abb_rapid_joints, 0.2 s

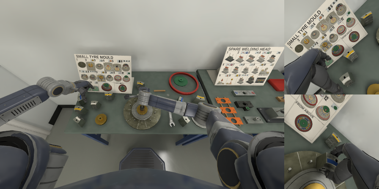R joints 17 48 -91 83 6 -72 76, 518 2 61, 9 -2 -100, 100 1 9, 34, tips 15 22 124, 25 71 125, 8 71 126, -10 43 56, -22 42 51. L joints 82 86 -108 104 69 -38 22, 473 342 172, 0 0 -100, -99 17 0, 63, tips 15 8 124, 15 -97 126, 6 -43 74, -10 -40 66, -21 -39 59. Torso joints 704. Base. Head 0 56. Camera 106 2 703, 56 0 -83, 0 -100 0
T_ROB_R: MoveAbsJ [17.4,47.8,-91.1,83.2,6.5,-72.0,76.3], vmax, fine, tool0;
T_ROB_R: g_MoveTo 33.9;
T_ROB_R: Set_thumb [14.9,22.3,123.8];
T_ROB_R: Set_index [24.6,71.1,125.4];
T_ROB_R: Set_middle [8.4,71.3,125.7];
T_ROB_R: Set_ring [-10.1,43.1,55.8];
T_ROB_R: Set_little [-22.1,42.0,50.9];
T_ROB_L: MoveAbsJ [82.0,86.4,-107.8,103.9,68.5,-37.9,21.7], vmax, fine, tool0;
T_ROB_L: g_MoveTo 62.8;
T_ROB_L: Set_thumb [14.8,7.7,124.2];
T_ROB_L: Set_index [14.6,-96.7,126.3];
T_ROB_L: Set_middle [6.2,-43.5,73.8];
T_ROB_L: Set_ring [-9.7,-40.3,66.2];
T_ROB_L: Set_little [-21.4,-39.1,59.5];
Set_torso [704.0];
Set_base [0.0,0.0,0.0];
Set_head [0.1,55.7];

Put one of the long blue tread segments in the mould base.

T_ROB_R: MoveAbsJ [17.2,47.6,-91.1,83.0,6.4,-71.8,76.4], vmax, fine, tool0;
T_ROB_R: g_MoveTo 20.7;
T_ROB_R: Set_thumb [15.3,27.8,122.8];
T_ROB_R: Set_index [24.1,68.7,124.9];
T_ROB_R: Set_middle [8.2,68.0,124.7];
T_ROB_R: Set_ring [-10.2,43.3,55.7];
T_ROB_R: Set_little [-21.5,41.5,51.2];
T_ROB_L: MoveAbsJ [82.0,86.4,-107.8,103.8,68.6,-37.9,21.6], vmax, fine, tool0;
T_ROB_L: g_MoveTo 63.3;
T_ROB_L: Set_thumb [14.2,7.8,124.2];
T_ROB_L: Set_index [14.5,-101.0,124.8];
T_ROB_L: Set_middle [6.2,-43.1,73.4];
T_ROB_L: Set_ring [-9.7,-40.4,66.3];
T_ROB_L: Set_little [-21.3,-39.2,59.9];
